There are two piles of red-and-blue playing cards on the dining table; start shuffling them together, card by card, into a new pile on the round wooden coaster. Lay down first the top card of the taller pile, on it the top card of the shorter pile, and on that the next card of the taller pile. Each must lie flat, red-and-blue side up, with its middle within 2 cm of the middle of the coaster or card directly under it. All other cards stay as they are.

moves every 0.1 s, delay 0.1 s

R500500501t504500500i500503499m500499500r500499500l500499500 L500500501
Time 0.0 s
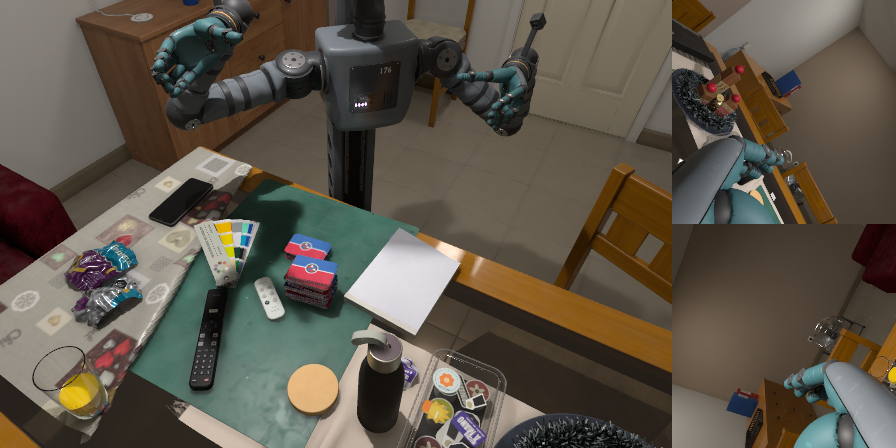C545 R446573410541485410412521457096t515488623i521606624m504606625r487607622l472604602e413631471 L564612452407494463464490593096t515512623i521394624m504394625r487393622l472396602e611672523

Rt507510502i501508497m500486501r500491501l500491505
R500499502t505520503m500484501r499484503l497487506
Rt501535503i501507497m499487502r497484502l496486506
Rt500536500i501507497m499485499r497484501l497486505
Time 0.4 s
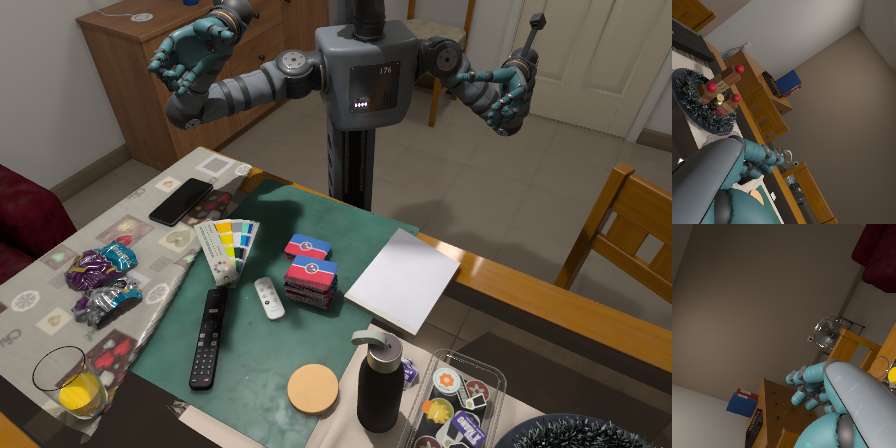C545 R446573410541485410412521457078t521509627i522613621m504591627r486592624l470589609e413631471 L564612451407494463464490593096t515512623i521394624m504394625r487393622l472396602e611672523

Rt502538493i501507496m500485498r498484500l498486503
Rt504536488i501507496m501485497r500485499l499486502
Rt504533483m501486496r502485498l501486501
Rt504529479i500506497m501486496r502485497l503487500
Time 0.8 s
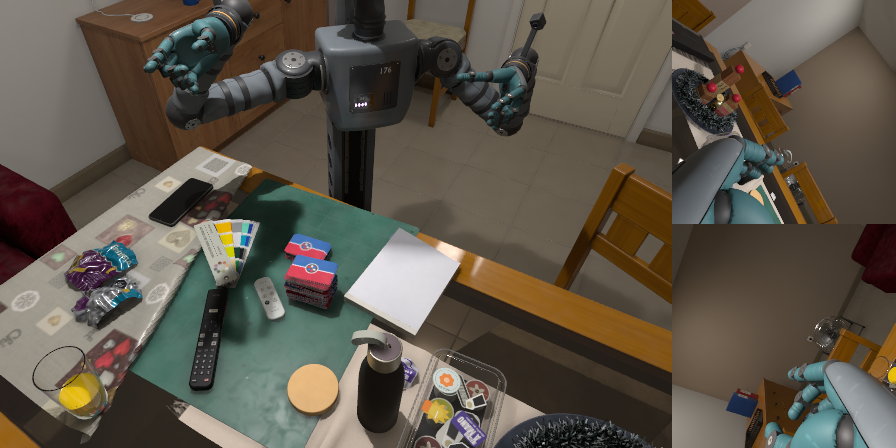C545 R446573410541485410412521457025t524556616i523619618m504572623r485572623l468571613e413631471 L564612451407494463463490593096t515512623i521394624m504394625r487393622l472396602e612672523

Rt504526476i500505497m501486495r502486496l505487499
Rt503518479m500487494r502486495l505488498
Rm500488493r502487494l505488497
Rm500488492r502487493l505488496
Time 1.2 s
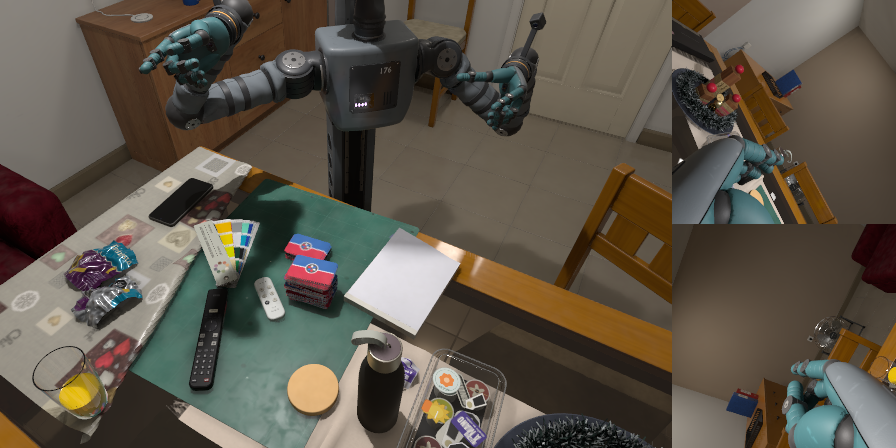C545 R446573410541485410412521457000t528582590i523624615m504554616r488553617l474555611e413631471 L564612451407494463463490593096t515512623i521394624m504394625r487393622l472396602e612672523

Rm501489492r502488493l505488495
Rt504500499m501490491r502489492l504490495
Rm501491490r501489491l502492496
R501499503t504500499m501491490r501490491l505495496
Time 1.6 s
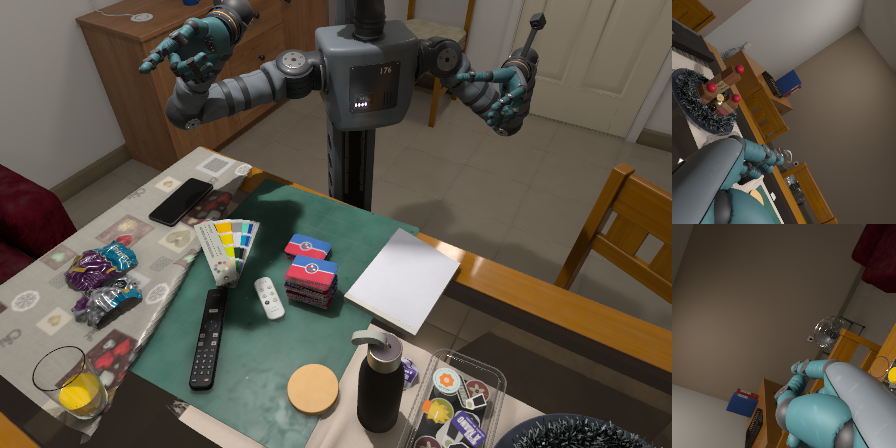C545 R446573410541485410412521457000t532583587i523624615m506539603r490536605l475542606e413631471 L564612451407494463463490593096t515512623i521394624m504394625r487393622l472396602e612672523

Rt505499499m500492490r501491490l506496496
Rt505500499m500493490r501492490l507496496
Rm500494490r501494491l506496496
Rt496500501m500497492r501496492l505496496
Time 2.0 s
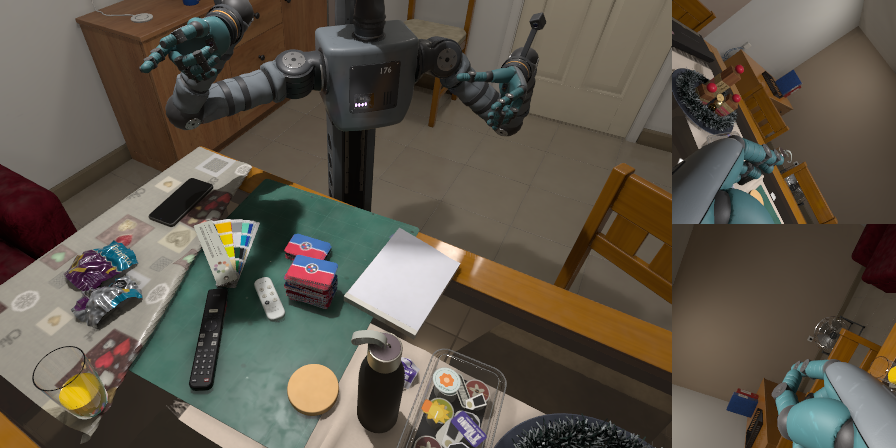C545 R446573411541485410412521457000t537583586i523624615m506531591r491527594l477537602e413631471 L564612451407494463463490593096t515512623i521394624m504394625r487393622l472396602e612672523

Rt493500502m500499494r500498494l504498497
R501501500500500501500t493500501m500500495r500500495l504499497
R503504498502499504500t495500500m500501495r500500496l504500497
R506509496504497507500m500501496r500500496l504500497e501504499
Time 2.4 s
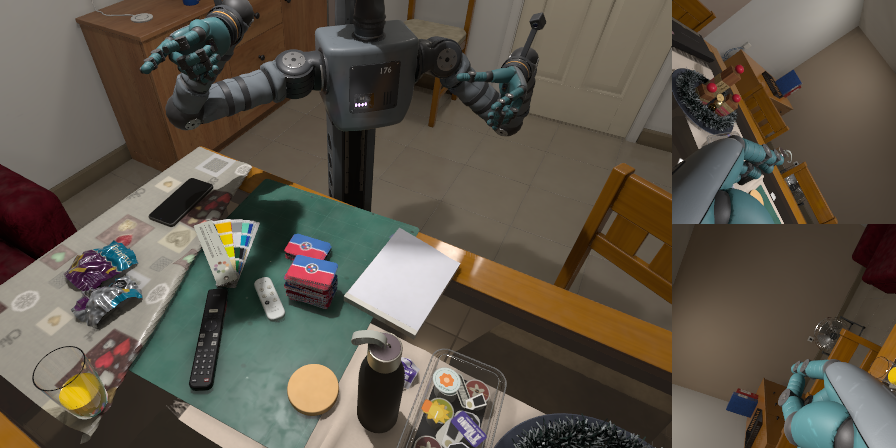C545 R446574410542487410412519456000t529583588i523624615m506530583r492526587l481534597e413631471 L564612451407494463463490593096t515512623i521394624m504394625r487393622l472396602e612672523

R509513495505495510500m500502496r500501496l504500497e501507499
R512518493506494514500m500502496r500501496l504500497e502507499
R514522491507493517500m500502496r500501496l504500497e501509500
R516527490508491519500m500502496r500501496l504500496e502509500
